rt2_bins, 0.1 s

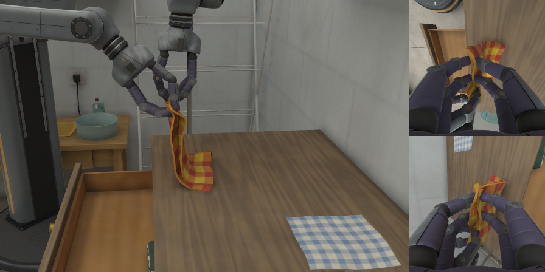R 778 -109 977, 58 36 -73, -44 -62 -65, 2, tips 22 -7 176, 22 14 176, -22 10 176, -22 -10 176. L 727 -37 980, -2 -10 -99, 72 69 -9, 1, tips 22 2 176, 22 -19 177, -22 -18 177, -22 3 176. Camera 1467 -866 1314, -57 73 -38, 79 62 1

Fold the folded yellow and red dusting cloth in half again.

0 132 132 135 135 117 132 255 128 128 128 128 128 128 128 128 128 128 128 128 132 133 134 130 129 128 255 128 126 126 128 131 125 128 131 125 128 126 125
